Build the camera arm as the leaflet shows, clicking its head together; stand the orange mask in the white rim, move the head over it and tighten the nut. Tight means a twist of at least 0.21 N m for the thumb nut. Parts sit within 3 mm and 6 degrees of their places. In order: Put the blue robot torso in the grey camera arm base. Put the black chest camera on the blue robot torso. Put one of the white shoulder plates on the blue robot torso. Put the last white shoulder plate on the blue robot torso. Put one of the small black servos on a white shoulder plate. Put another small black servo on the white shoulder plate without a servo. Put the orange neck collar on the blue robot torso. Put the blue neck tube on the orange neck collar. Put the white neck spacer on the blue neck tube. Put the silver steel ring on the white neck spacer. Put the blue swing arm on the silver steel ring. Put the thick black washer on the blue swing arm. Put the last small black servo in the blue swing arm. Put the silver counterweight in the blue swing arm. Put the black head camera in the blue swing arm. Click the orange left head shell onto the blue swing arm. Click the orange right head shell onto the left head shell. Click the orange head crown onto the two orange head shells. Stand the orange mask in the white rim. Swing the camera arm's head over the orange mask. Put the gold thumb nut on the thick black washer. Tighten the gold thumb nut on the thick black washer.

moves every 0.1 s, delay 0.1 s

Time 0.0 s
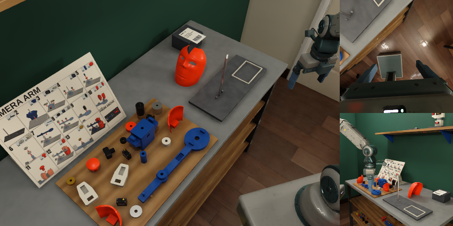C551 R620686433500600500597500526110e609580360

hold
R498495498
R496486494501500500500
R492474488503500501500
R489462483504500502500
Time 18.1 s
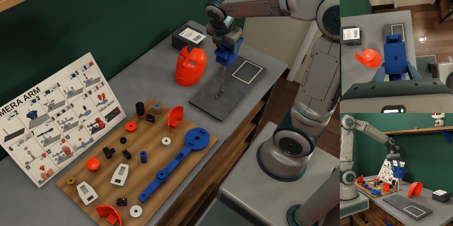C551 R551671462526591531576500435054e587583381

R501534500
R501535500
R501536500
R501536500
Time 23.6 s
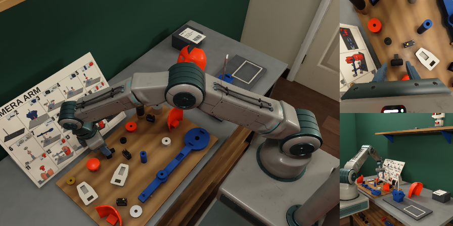C551 R441725392523597513551500414052e508635380

hold
hold
R500507500
R501514500
R501521500
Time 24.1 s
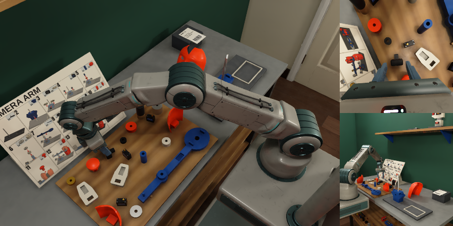C551 R441726392522597513551500414052e508635380

R500521500
R500518500
R500513500
hold
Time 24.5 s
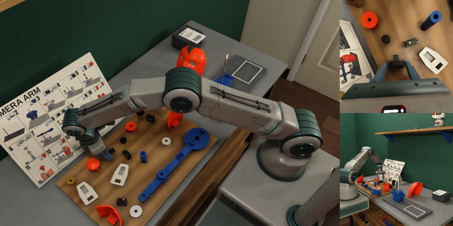C551 R441734392522597513551500414052e506639380

hold
R500500500
R500500500500500500460
R500500500500500500460
R500500500500500500460
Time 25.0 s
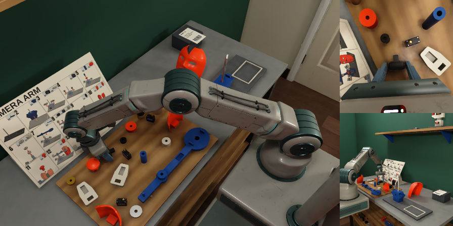C551 R441735392522597513551500414052e506639380

R500500500500500500490
R500496500500500500490
R500490500500500500490
R500481500
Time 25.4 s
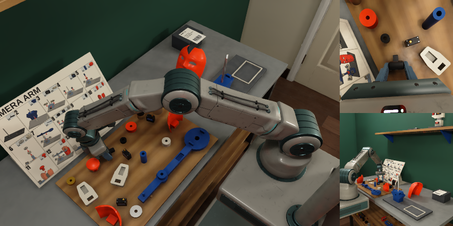C551 R441735392522597513551500414041e506639380

R500475500
R500474500
R501479500
R500486500
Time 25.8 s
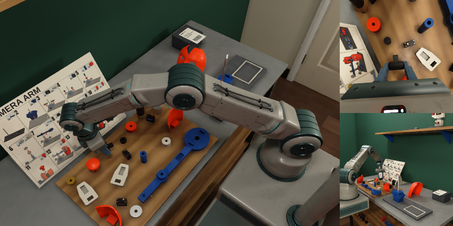C551 R441725392522597513551500414041e508635380

hold
hold
hold
hold
R500490500
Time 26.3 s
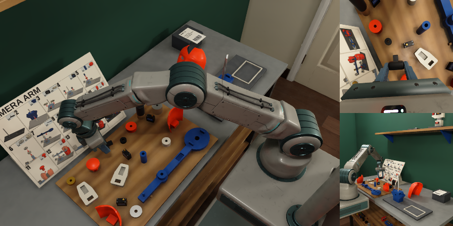C551 R441723392522597513551500414041e509633379

R502478501
R508464504500497501500
R517459509499493501500
R529465516498488501500
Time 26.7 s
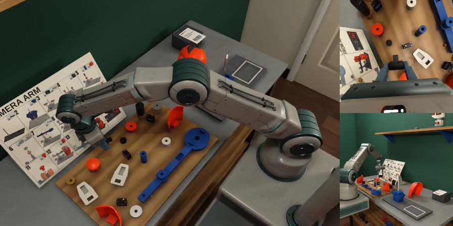C551 R442715393522597513552500415041e512629379

R541478522497484501500
R549490525497481501500e542456518
R551495526497479501500
R551498526497479501500
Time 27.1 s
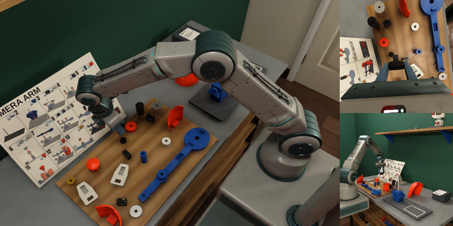C551 R457705401517598514569499427041e526611384

R551498526497479501500
R551498526498479502500
R551498527498479502500
R550499527499479501500
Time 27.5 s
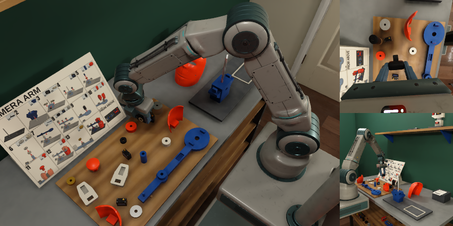C551 R478705411510598515587499451041e543598389

R550499526499479501500
R550498526499479501500
R551498526500479501500
R551498526500479501500
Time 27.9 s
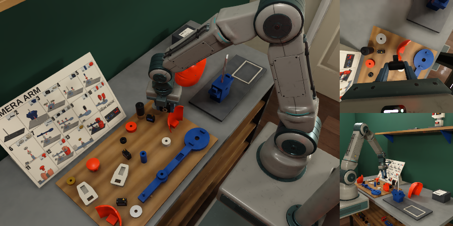C551 R498704421503599515598500479041e560590391

R551498526500479501500
R551498527501479501500
R551499527502479501500
R550499526502479501500
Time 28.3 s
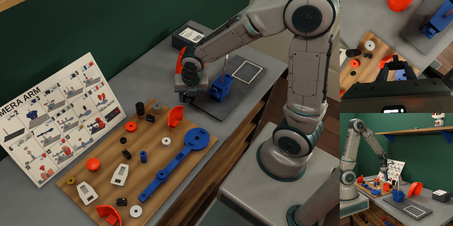C551 R519704432497599516600502509041e575585389

R550498526502479501500
R551498527502479501500
R551498526503478501500
R551499526504478500500
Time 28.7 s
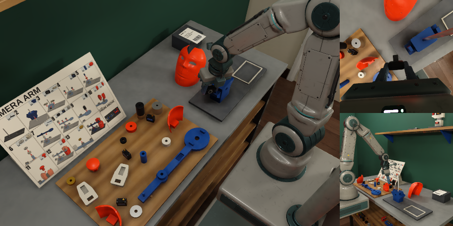C551 R540703442490598516593503537041e585583385

R551499526504478500500
R550500527504479500500
R548502526504480501500
R540513520504483500500
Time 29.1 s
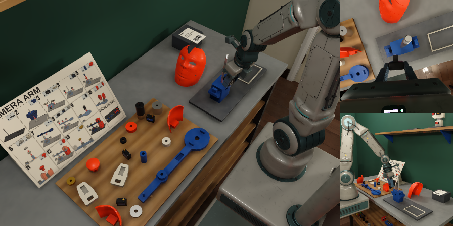C551 R560703453484597517577502563041e589583385

R529523514503488500500
R515527507501493499500
R506523503
R501513500
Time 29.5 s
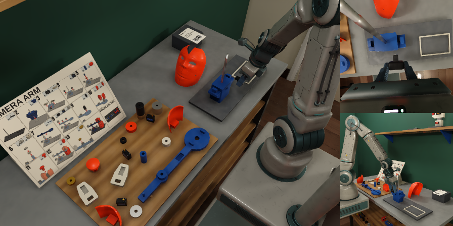C551 R573710459480596517565500576041e589585395

hold
R499500500
hold
hold
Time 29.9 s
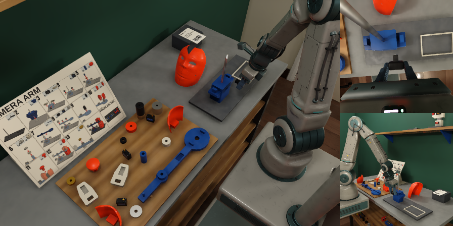C551 R573714459480597517565500576041e589586398

hold
R497504497
R494508495501500501500
R492512493
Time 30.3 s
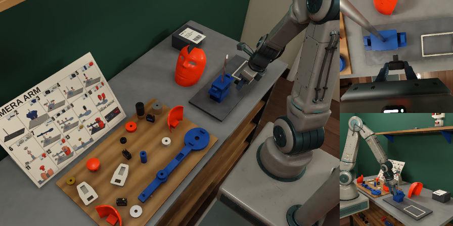C551 R572715458480596517565500576041e589586399

R491513492
R491514493500499500500
R491513494
R493510495
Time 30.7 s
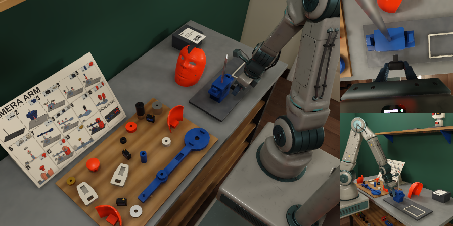C551 R568720456479596518564500577041e588587402

R494506497
R495503500
R494501503
R493500505
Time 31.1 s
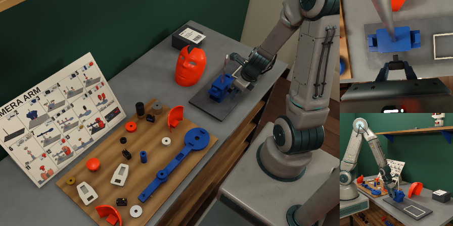C551 R566723455479596518564500577041e587588406

R494500505
R496500503
hold
hold
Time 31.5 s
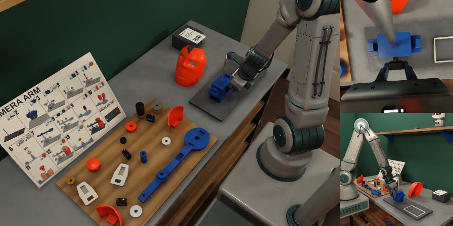C551 R564723457479596518564500577041e586589407

hold
R497499503
R494499505
R492500506
R493500506
hold
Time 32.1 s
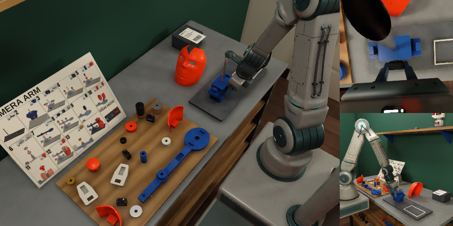C551 R562723458479596518564500577041e585589408

hold
hold
R499499501501500500514
R500500501501500500510
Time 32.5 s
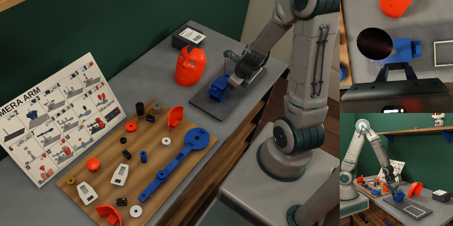C551 R561723459479596518564500577041e584589408

R500500500
hold
hold
hold
hold
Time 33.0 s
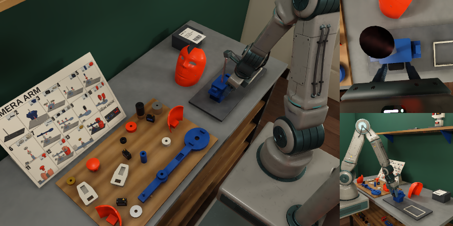C551 R561723459479596518564499577051e584589408

hold
R500489500
R499477500
R496463497
R491458493499501499500
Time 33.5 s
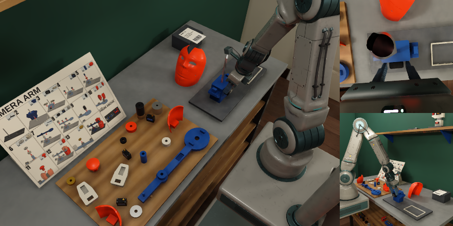C551 R561717459479596518564499577051e584588403

R478469481497501498500
R464487469495501497507
R455501463495502496500
R454505462495502496500
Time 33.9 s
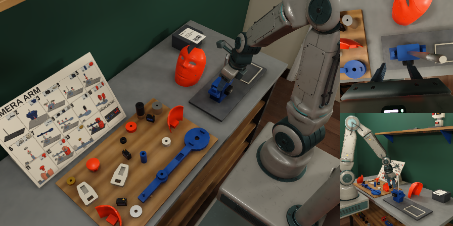C551 R550707450483597514565500576058e585584389

R455506461495502496500
R455506461495502496500
R455506462495502496500
R455506461495502496500
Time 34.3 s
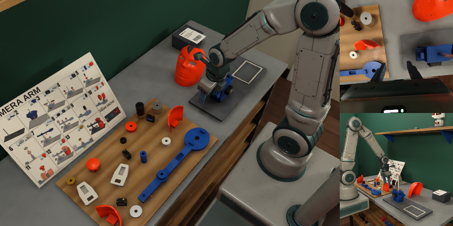C551 R532709435489599509567501574058e579585388

R455506462495502496500
R455506461494502496500
R455506461494502496500
R455506461495502497500
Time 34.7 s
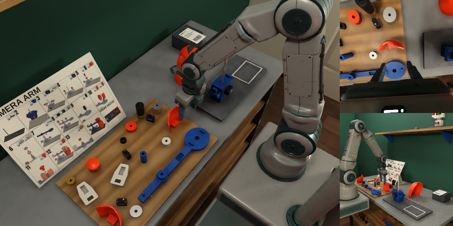C551 R513711419495600502569502572058e568587389

R455505461495502497500
R455505462495502496500
R455505462495502496500
R455506462496502496500
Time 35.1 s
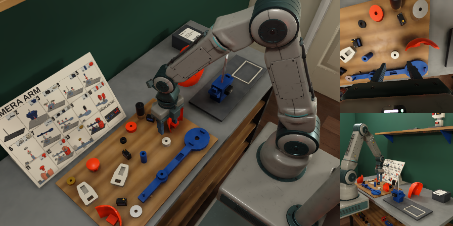C551 R495714404501600495571502570058e555592388

R455506462496502496500
R455506462495502496500
R455505462495502496500
R455505462495501496500
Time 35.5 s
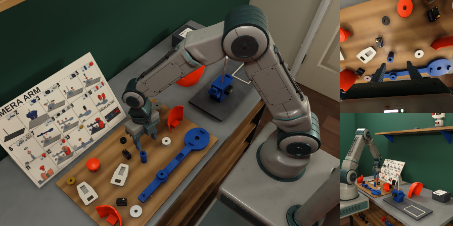C551 R476716388507599489574502568058e540600386

R455505461495501496500
R455506461495502496500
R455506462496502496500
R455506462496502496500
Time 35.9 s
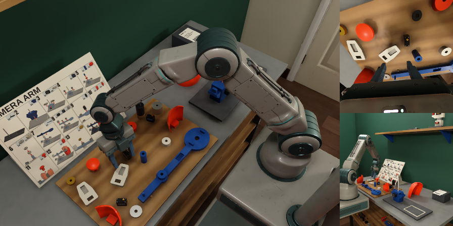C551 R458718373513598482575502566058e526611382

R455505462496502496500
R456505462495502496500
R457506463495501496500
R461508467496501496500
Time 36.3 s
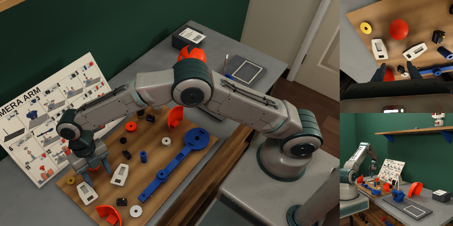C551 R440720358519595476577500564058e512629377

R475513479
R489517492
R498512499
hold
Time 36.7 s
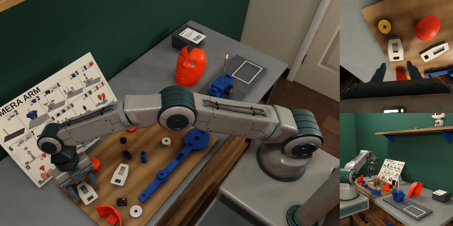C551 R431725350522594474577500563058e503647372

hold
R500500501
R500500501
hold
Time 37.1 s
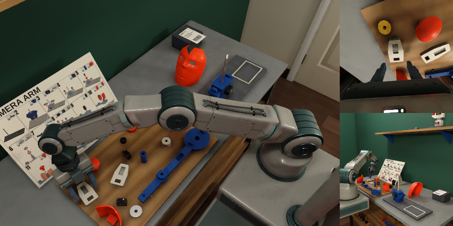C551 R431726350521594474577500563058e503648372

R500501500
R501507500
R501514500
R501519500
R501520500
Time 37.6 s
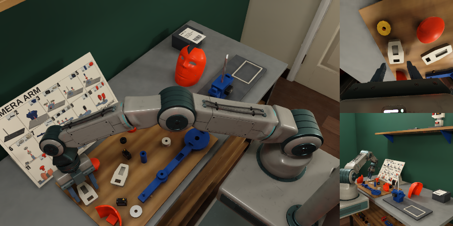C551 R431729350521594474577500563058e502648372

R501517500
R501512500
R500506500
hold
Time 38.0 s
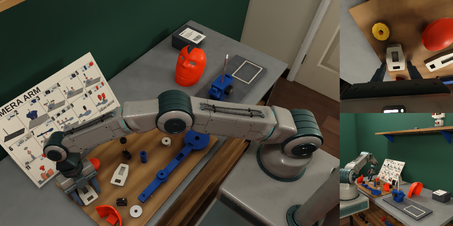C551 R431736350522594474577500563058e501652372

hold
R500499501500500500460
R500499501500500500460
R500500500500500500460
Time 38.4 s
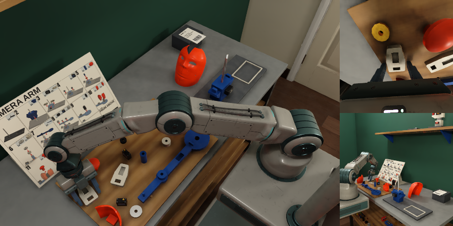C551 R431736350521594474577500563052e501652372

R501500500500500500490
R501499500500500500490
R500493500500500500490
R500485500
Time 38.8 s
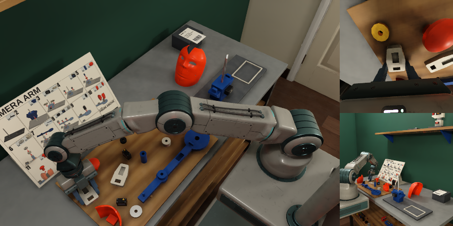C551 R431736350522594474577500563047e501652372

R500477500
R500473500
R500476500
R500482500
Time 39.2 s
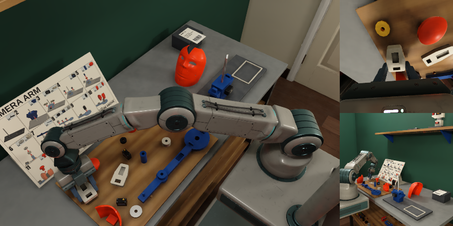C551 R431728350521594474577500563047e503648372

R501492500
hold
hold
R500490501
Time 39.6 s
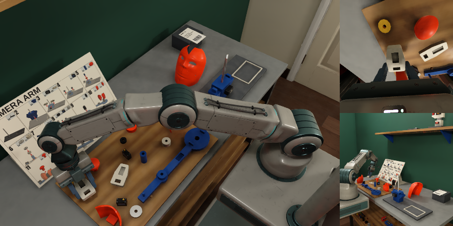C551 R431724350521594474577500563047e503646372

R502479503500499501500
R511470511500495502500
R523471520501490502500
R533479531502485503500
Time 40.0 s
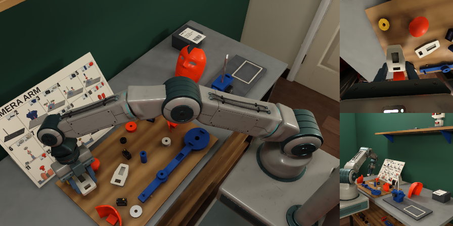C551 R434715353521595475575501567047e506640373

R540490537502482504500
R543496540502481503500
R543497540502481503500
R543497539502480502500
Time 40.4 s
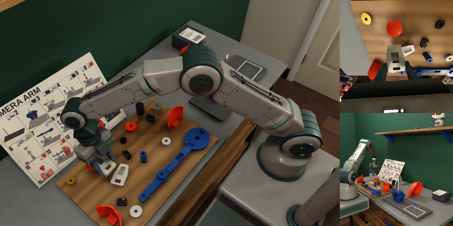C551 R450711368521596483556502583047e516621380

R543497540502480502500
R543496540502480502500
R542496540502480501500
R543497539502480501500
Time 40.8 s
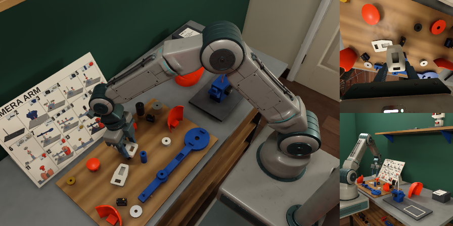C551 R468710383521597491530502595047e528609386

R542497539502480500500
R543497540502480500500
R542496540502481500500
R543497540502481499500
